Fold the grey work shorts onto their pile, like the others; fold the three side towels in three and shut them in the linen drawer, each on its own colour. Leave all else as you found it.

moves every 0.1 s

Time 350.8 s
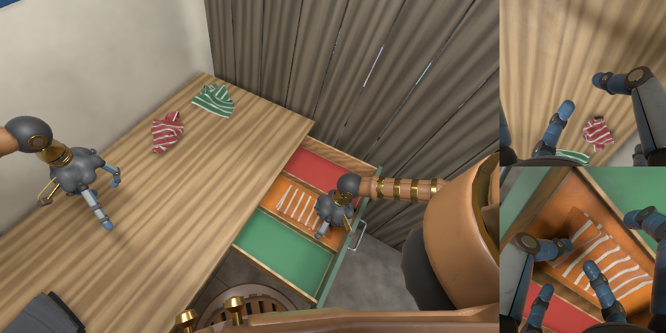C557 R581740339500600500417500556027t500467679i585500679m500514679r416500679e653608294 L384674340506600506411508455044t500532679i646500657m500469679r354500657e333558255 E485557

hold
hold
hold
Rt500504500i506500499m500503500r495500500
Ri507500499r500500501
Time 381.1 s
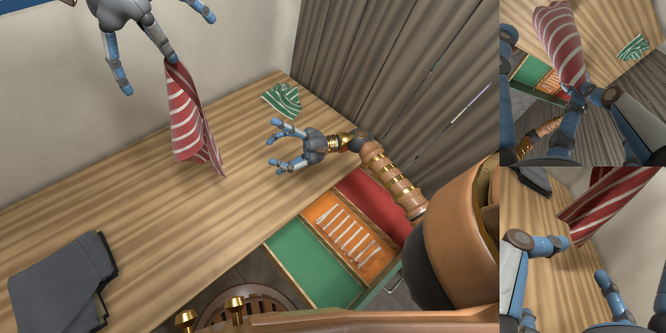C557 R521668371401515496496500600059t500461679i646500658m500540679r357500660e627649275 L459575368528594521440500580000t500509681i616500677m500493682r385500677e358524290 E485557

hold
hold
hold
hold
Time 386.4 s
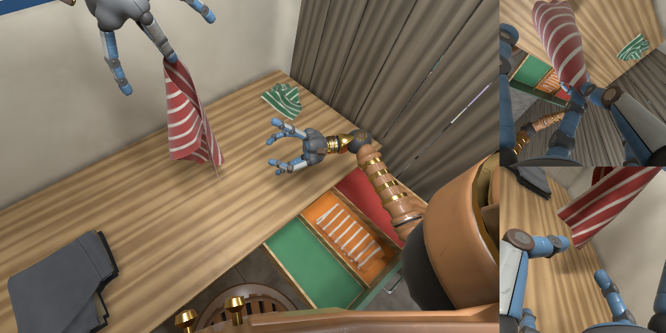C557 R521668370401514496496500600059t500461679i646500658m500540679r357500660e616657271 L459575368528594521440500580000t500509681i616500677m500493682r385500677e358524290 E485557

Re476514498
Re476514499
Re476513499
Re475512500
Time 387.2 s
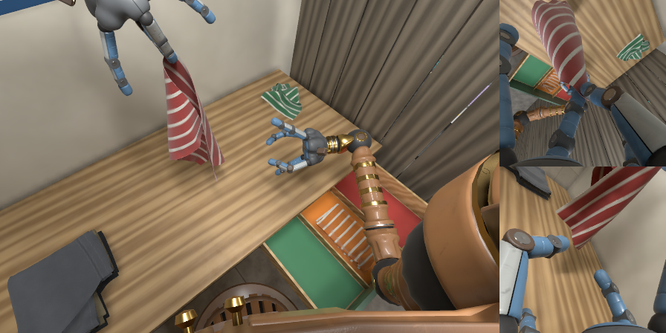C557 R521668370401514496496500600059t500461679i646500658m500540679r357500660e594669269 L459575367528594521440500580000t500509681i616500677m500493682r385500677e358524290 E485557

Re479506503
Re481505504
Re482505504
Re484503504
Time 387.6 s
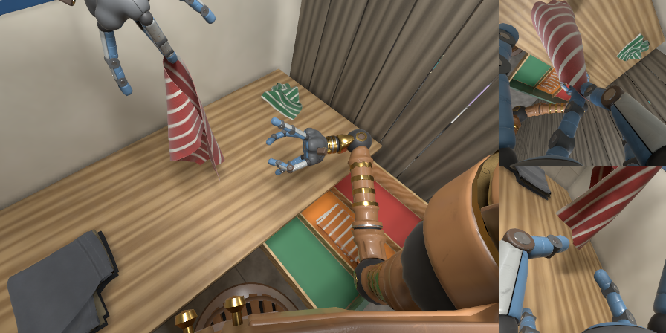C557 R521668370401514496496500600059t500461679i646500658m500540679r357500660e583672270 L459575367528594521440500580000t500509681i616500677m500493682r385500677e358524290 E485557

Re486502504
Re488502504
Re490502504
Re492501504
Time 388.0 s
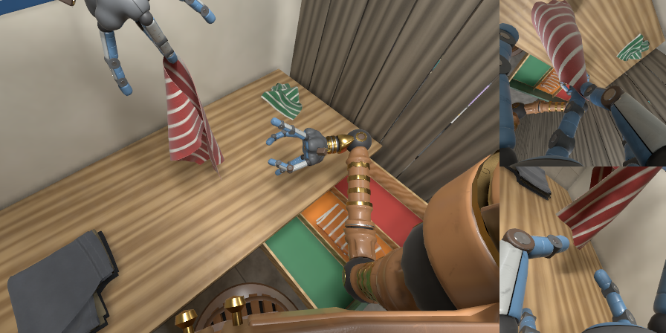C557 R521668370401514496496500600059t500461679i646500658m500540679r357500660e576673271 L459575367528594521440500580000t500509681i616500677m500493682r385500677e358524290 E485557

Re493501503
hold
Re494500503
hold
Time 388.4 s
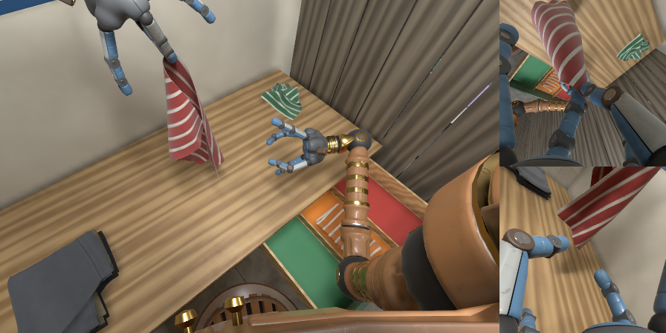C557 R521668370401514496496500600059t500461679i646500658m500540679r357500660e573673271 L459575367528594521440500580000t500509681i616500677m500493682r385500677e358524290 E485557

Re494500503
hold
Re496500503
hold
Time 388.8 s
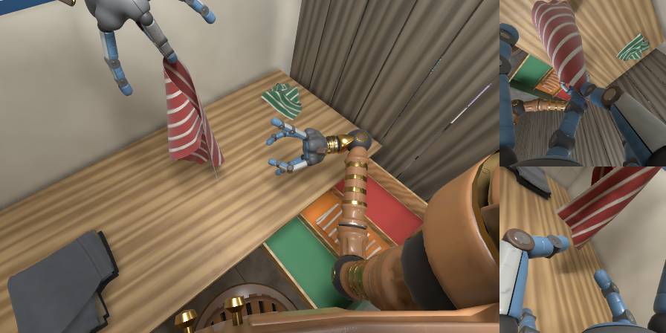C557 R521668370401514496496500600059t500461679i646500658m500540679r357500660e570674272 L459575367528594521440500580000t500509681i616500677m500493682r385500677e358524290 E485557

R499500496500501500500t500503500m500497500r497500497
R498501491500504500500t500504500m500496500
R495501484500507500500t500504500m500496500
R492502477500510501500t500504500m500495500e457504468
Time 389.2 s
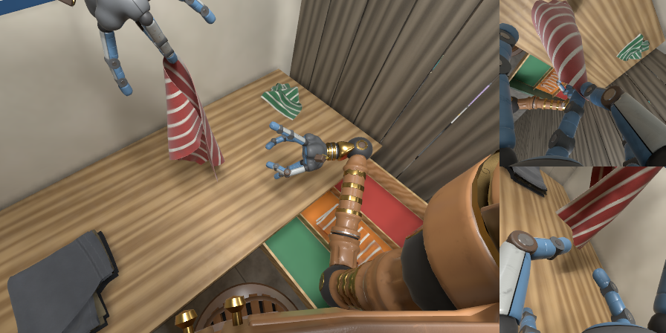C557 R520668366401514504504500600051t500465678i646500658m500536679r358500661e561675266 L459575367528594520440500580000t500509681i616500677m500493682r385500677e358524289 E485557

R490504473500513501500t500501499m500497499e452501459
R487506471500514500500t500501500m500499500e451497453
R486506472500514500500t500502500m500497499
R485506475500514501500t500506498i497500503m500492497r499500499
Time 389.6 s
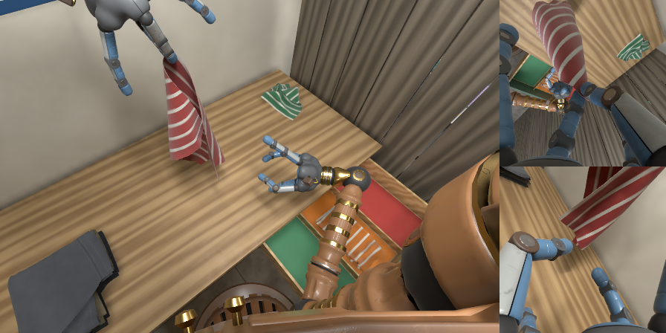C557 R514671355404513526526500596045t500467678i646500658m500532678r358500661e538674246 L459575368528594520440500580000t500509681i616500677m500493682r385500677e358524290 E485557

R483505477500514501500t500499500i500500499m501500500r496500496
R482505479500514501500t500502499i499500501m500496499r497500497e447478464
R481505482500513501500t500498501i502500498m500503501r495500495e441473474
R480503485500512500500t500502499i498500501m500497499r497500497e439467482
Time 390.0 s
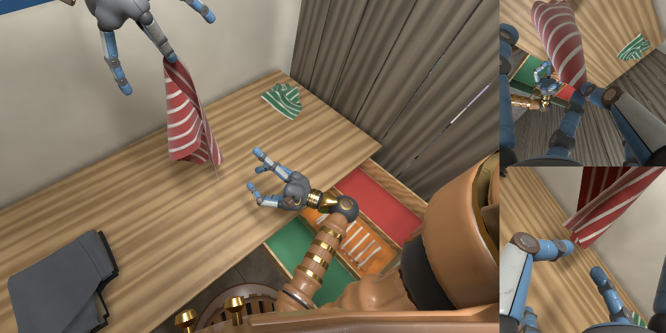C557 R506674347412512546546500589042t500469678i645500658m500530677r359500662e513663230 L459575368528594521440500580000t500509681i616500677m500493682r385500677e359524290 E485557

R479502486500511500500t500506498i494500505m500492497r501500500e439462488
R479503485500511501500t500507497i493500506m500490496r504500503e440458492
R479503486501511501500t500496502i504500497m500505502r495500496e448457489
R479502486500512500500i506500495m500509504e455456486
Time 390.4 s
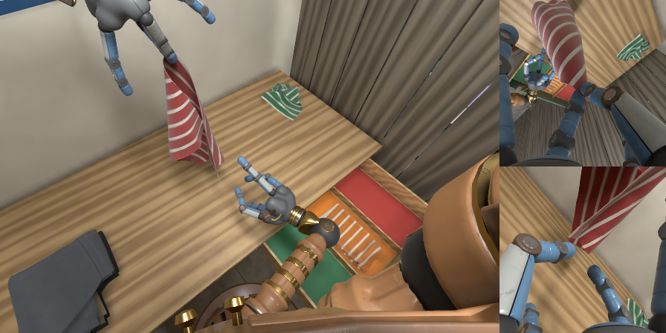C557 R497675342421511561561500579036t500471677i639500664m500526676r363500665e487645224 L459576368528594521440500580000t500509681i616500677m500493682r385500677e359524290 E485557

R480503489500512500500t500494503i505500496m500509504e459456491
R479505496500510501500i505500496r495500496e468462496
R479506506500507501500i505500496r496500496e484477494
R479506515500504500500i504500496r497500497e496493496
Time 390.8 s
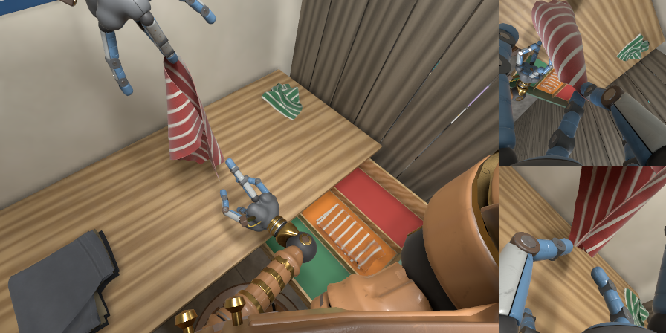C557 R487678343430510571571500570045t500467679i644500659m500532679r357500660e474629221 L459576368528594521440500580000t500509681i616500677m500493682r385500677e359524291 E485557

R481504520r496500497e503503498
R483501520e504505501
R486499517r498500498
R489499515r499500499e502505504
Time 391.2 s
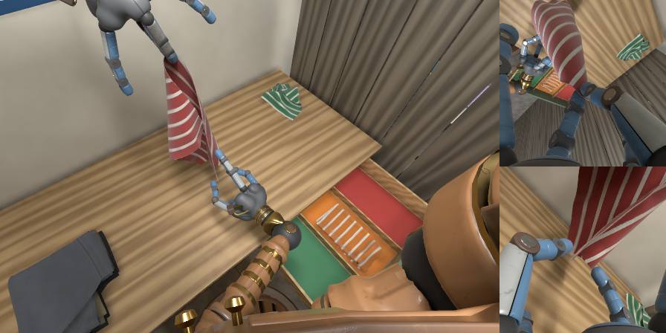C557 R479678351431510572572500570046t500467679i646500658m500532679r354500657e475630221 L459576368528594521440500580000t500509681i616500677m500493682r385500677e359524290 E485557

R493500510e506508500
R498500504
R501499500
hold
hold
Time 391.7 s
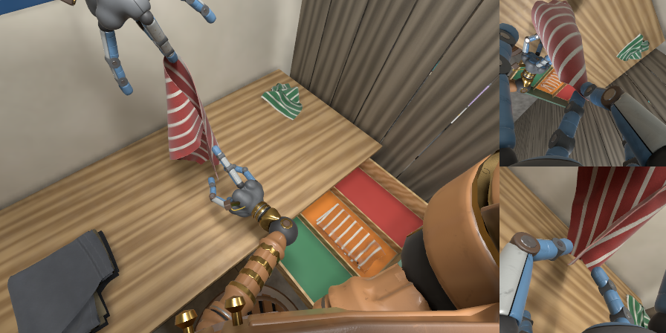C557 R478678353431510572572500569046t500467679i646500657m500532679r354500657e476632220 L459575368528594521440500580000t500509681i616500677m500493682r385500677e359524290 E485557

hold
hold
R503499500
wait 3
Rt500505500m500495500
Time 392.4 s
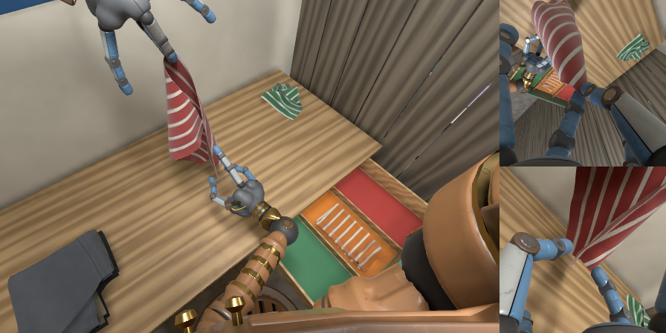C557 R478678354431510572572500569046t500467679i646500657m500532679r354500657e477632221 L459575368528594521440500580000t500509681i616500677m500493682r385500677e359524290 E485557

hold
Rt500505500m500495500
Rt500505500m500495500
Rt500505500m500495500
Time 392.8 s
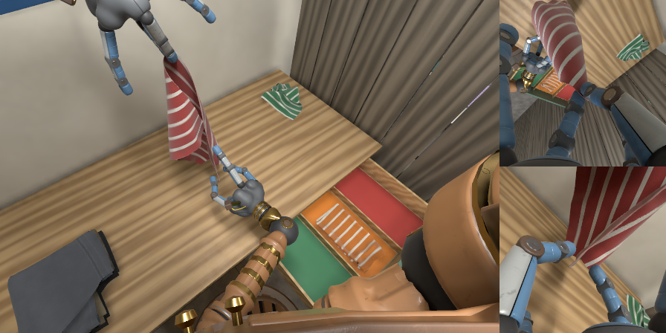C557 R478678354431510572572500569034t500473679i646500657m500527679r354500657e477632221 L459575368528594521440500580000t500509681i616500677m500493682r385500677e359524290 E485557

Rt500505500m500495500
Rt500505500m500495500
Rt500505500m500495500
Rt500505500m500494500
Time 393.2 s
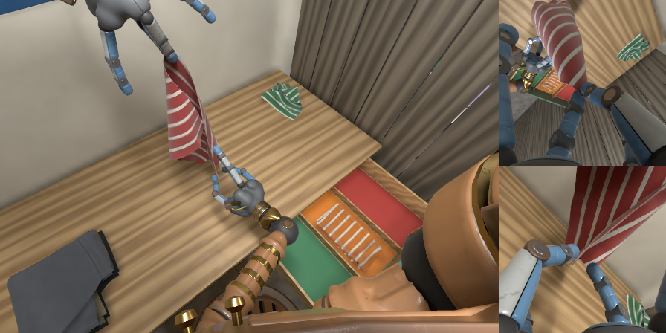C557 R478678354431510572572500569021t500480679i646500657m500521679r354500657e477632221 L459575368528594521440500580000t500509681i616500677m500493682r385500677e359524290 E485557

Rt500505500m500494500
Rt500505500m500494500
Rt500505500m500494500
Rt500506500m500494500
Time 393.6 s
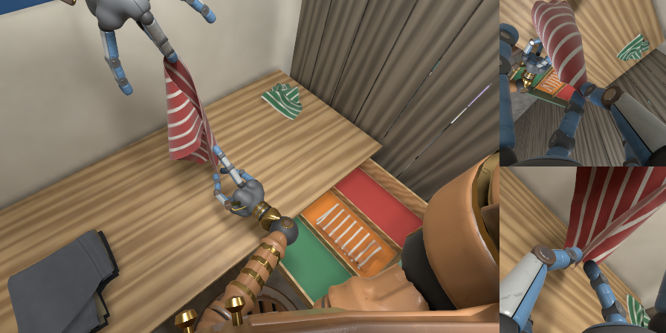C557 R478678354431510572572500569008t500486679i646500657m500514680r354500657e477632221 L459575368528594521440500580000t500509681i616500677m500493682r385500677e359524290 E485557

Rt500506499m500493499
Rt500506500m500493499
Rt500503498i499500501m500495497r501500501
Rt500507496i495500504m500489494r505500504
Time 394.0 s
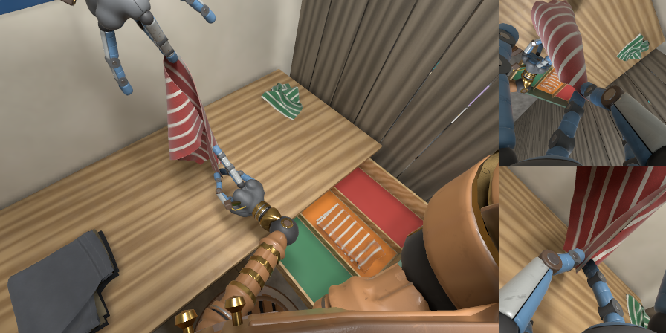C557 R478678354431510572572500569000t500490680i646500658m500510681r354500658e477632221 L459575368528594521440500580000t500509681i616500677m500493682r385500677e359524290 E485557

Rt500511494i492500506m500483491r507500506
Ri492500506r508500506
Ri492500506m500484491r508500506
Ri492500506r508500506
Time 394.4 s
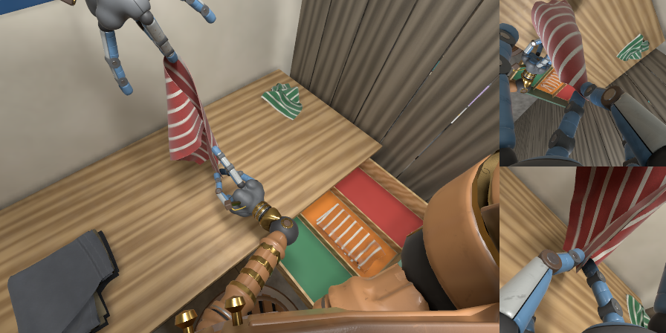C557 R478678354431510572572500569000t500490680i637500664m500510681r363500665e477632221 L459575368528594521440500580000t500509681i616500677m500493682r385500677e359524290 E485557

Ri492500505r508500505
Ri492500505r508500505
Ri492500505r508500505
Ri492500504r508500505
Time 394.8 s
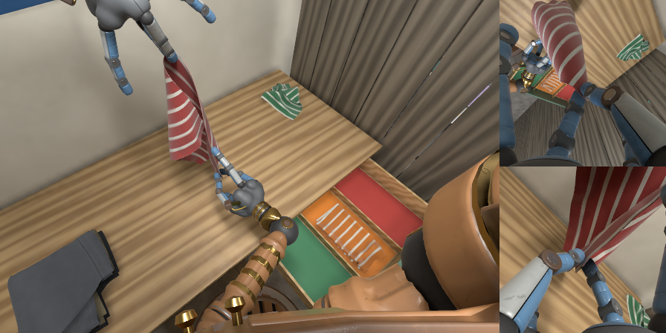C557 R478678354431510572572500569000t500490680i627500671m500510681r373500671e477632221 L459575368528594521440500580000t500509681i616500677m500493682r385500677e359524290 E485557

Ri492500504r509500505
Ri493500504r507500504
Rr505500502
Ri496500502r504500501
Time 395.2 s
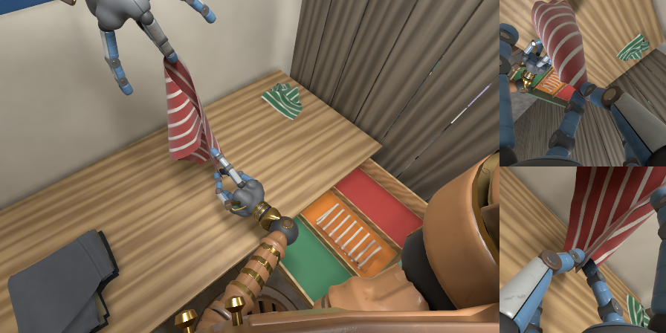C557 R478678354431510572572500569000t500490680i618500676m500510681r382500676e477632221 L459575368528594521440500580000t500509681i616500677m500493682r385500677e359524290 E485557

Rr503500501
hold
hold
hold
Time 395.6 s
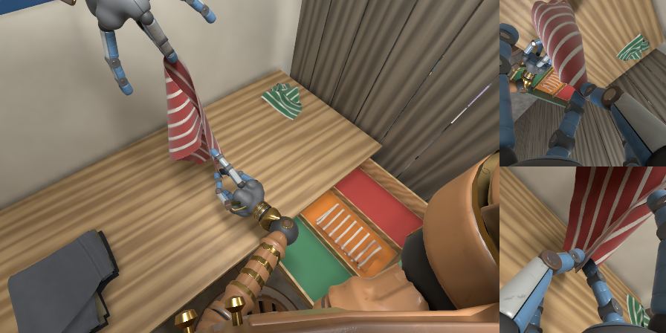C557 R478678354431510572572500569000t500490680i616500677m500510681r385500677e477632221 L459575368528594521440500580000t500509681i616500677m500493682r385500677e359524290 E485557

hold
hold
hold
hold
hold
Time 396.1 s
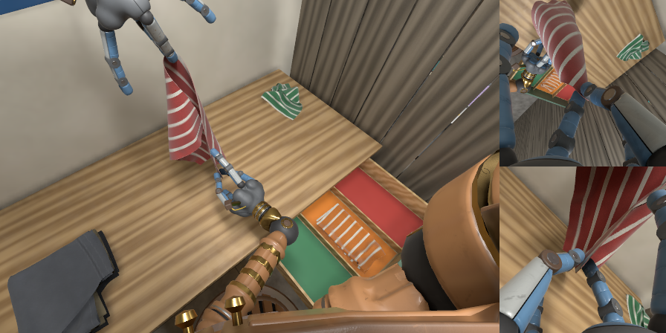C557 R478678354431510572572500569000t500490680i616500677m500510681r385500677e477632221 L459575368528594521440500580000t500509681i616500677m500493682r385500677e359524290 E485557

Re498499504
Re490494512
Re484489518
Re483488521
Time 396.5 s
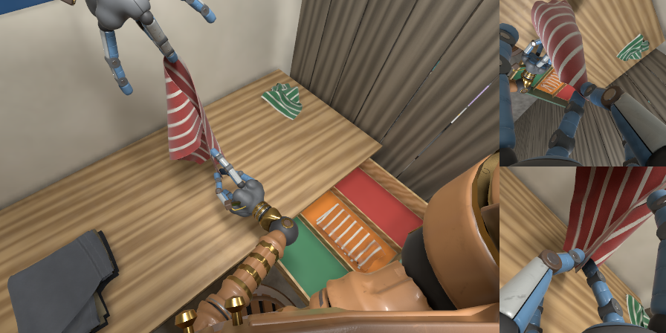C557 R478678354431510572572500569000t500490680i616500677m500510681r385500677e473629225 L459575368528594521440500580000t500509681i616500677m500493682r385500677e359524290 E485557

Re484488522
Re485488522
Re486488523
R502500500500499500500e489490521
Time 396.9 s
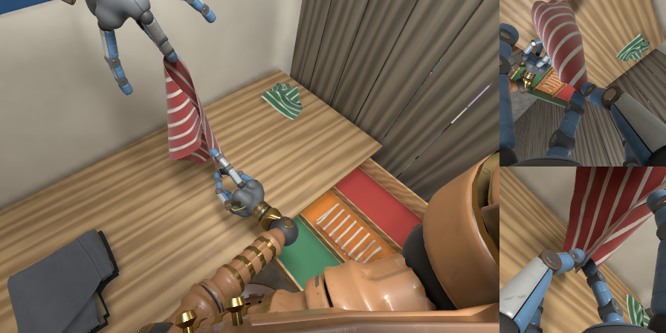C557 R479678353431510572572500569000t500490680i616500677m500510681r385500677e466623234 L459575368528594521440500580000t500509681i616500677m500493682r385500677e359524290 E485557

R503500502499497499500e500502511 L500500498
R503500504499495498500e511516500 L497502498
R504499507499492497500e522529494 L495504497
R505498509499490496500e530538494 L493505497500500501500
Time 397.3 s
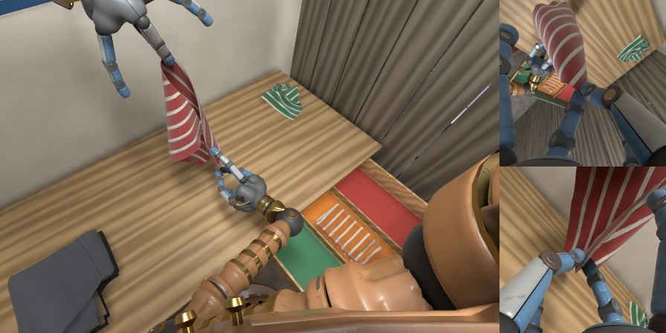C557 R479679356425514564565498576000t500490680i616500677m500510680r385500677e470629235 L457577367528594521440500580000t500509681i616500677m500493682r385500677e358525289 E485557

R505499510499489496500e536541497 L491506497
R505500510499489496500e538541502 L491506497499500501500
R505499511499489496500e534535511 L491505498499500501500
R505499511499489495500e528529519 L490506498499500501500
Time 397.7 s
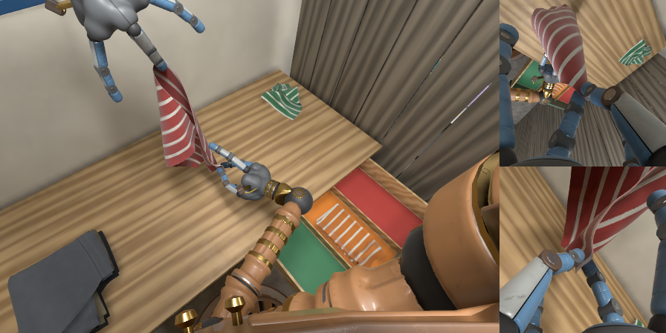C557 R480679361416521550551496586000t500490680i616500677m500510680r385500677e485646236 L452580366526594520440500580000t500509681i616500677m500493682r385500677e355526287 E485557

R505499511499489495500 L490506497
R505499511499489496500 L491506497499500501500
R505499511499489496500e538529521 L491505497
R506498511499489496500e549532518 L492505497500500501500
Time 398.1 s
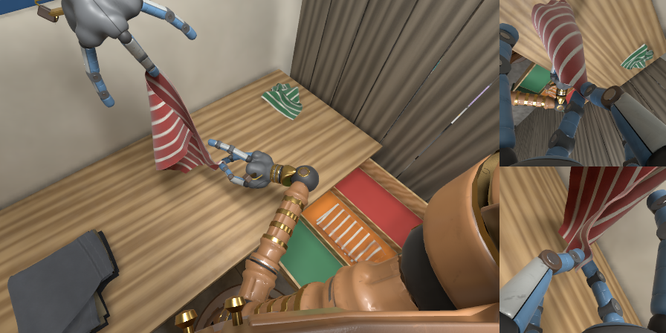C557 R482679365411529535535495594000t500490680i616500677m500509680r385500677e499658245 L447583365526595519440501580000t500509681i616500677m500493682r385500677e353528284 E485557

R505498511499489496500e556531519 L492505497500500501500
R505499511499490496500e559527522 L492506496499500501500
R504498512499490496500e557522526 L492507496499500501500
R504497511500490497500 L492507497
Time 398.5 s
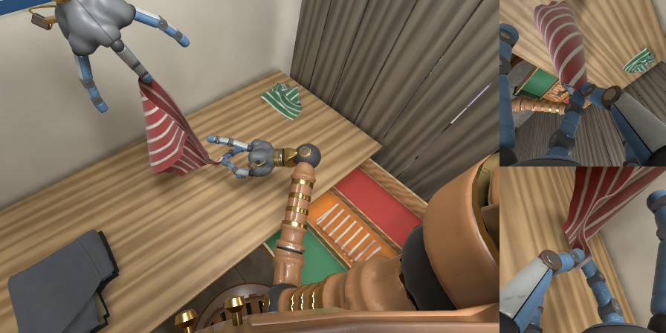C557 R482678371409536519518495598000t500490680i616500677m500509680r385500677e524670255 L442586364524595518440500580000t500509681i616500677m500493682r385500677e350530282 E485557

R504497508500493498500 L494505497500500501500
R503497504500496499500 L497503497
R502497502500497500500 L498501497
R503498502500497500500e543505512 L498501497
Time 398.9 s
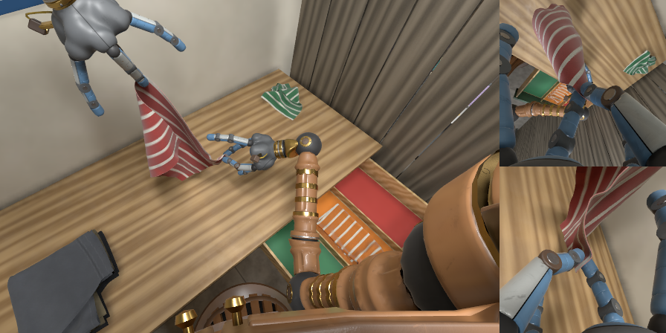C557 R483678373408539511510496599000t500490680i616500677m500509680r385500677e540674262 L440588363524595518440500580000t500509681i616500677m500493682r385500677e349531280 E485557

R503499502501497499500e561505514 L498502497499500501500
R503499503500497499500e567501518 L499502498
R503497504500496499500e573495526 L498502498
R506499505500495499500 L496504498
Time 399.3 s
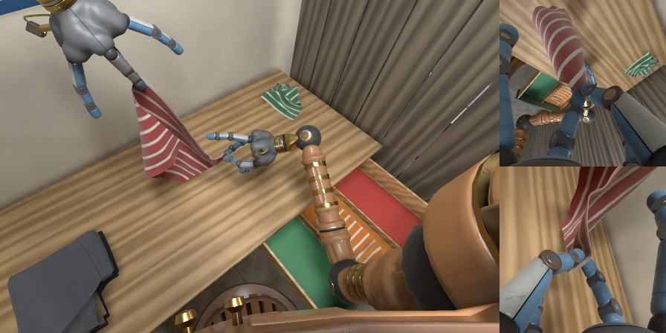C557 R484678374409542505504496600000t500490680i616500677m500509680r385500677e568674270 L438589363523596517440500580000t500509681i616500677m500493682r385500677e348532279 E485557

R504497506500494499500 L495505497
R503496508499494498500 L494505496
R504496511499492497500 L492507495500500501500e497503496
R504495513499490497500 L489509494499500501500e496503494
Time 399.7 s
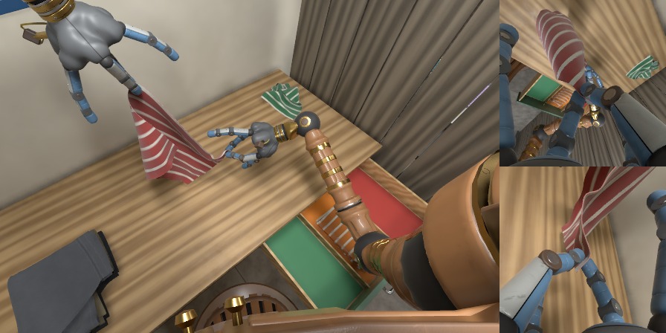C557 R485677378411546493492498600000t500490680i616500677m499509680r385500677e586667286 L435592362522596517440500580000t500509681i616500677m500493682r385500677e346533277 E485557

R504494514499489497500 L488509494e495505494
R504493513500490496500 L488511494499500501500
R504492514502492494500 L488513494
R504492514503494492500 L487514493500500501500
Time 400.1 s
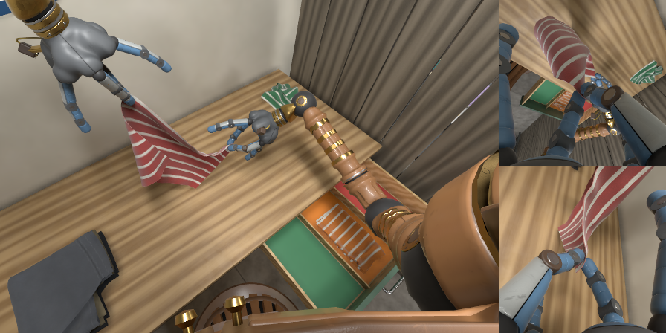C557 R487675384417553481477499597000t500490680i616500677m499509680r385500677e595657305 L429599359521596516440500580000t500509681i616500677m500493682r385500677e343536272 E485557

R504489514504495491500 L486516492499500501500
R504487515505496490500 L484518491499500502500e494509492
R503487516505496490500 L483519493e494508491
R502486516505496490500 L485519494499500501500e495510493
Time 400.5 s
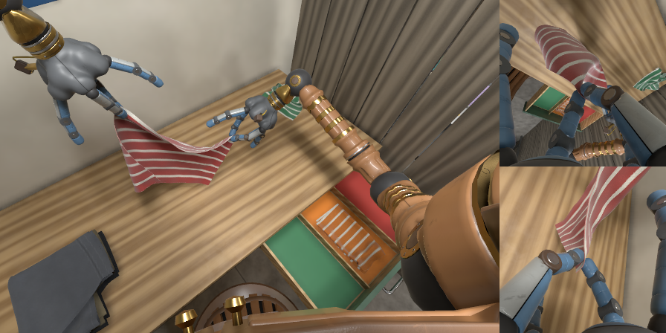C557 R489670392428566479470497595000t500490680i616500677m499509680r385500677e598646320 L422607356520597515440500580000t500509681i616500677m500493682r385500677e340540268 E485557

R502486516505496490500 L485521494499500501500e496511495
R502486515505496490500 L487521495499500502500
R501486514505496490500 L489521495
R500487513505496490500e495471530 L489521495
